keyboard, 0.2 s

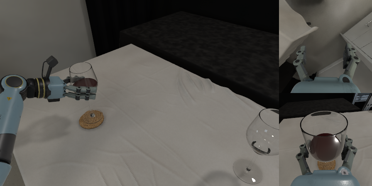R -199 404 566, 78 35 52, 55 0 -83, 90. L -893 499 734, 0 100 -2, -100 0 9, 104. Camera 569, -3 62 79, 100 4 0

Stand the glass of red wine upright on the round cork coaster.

R> f1 x15
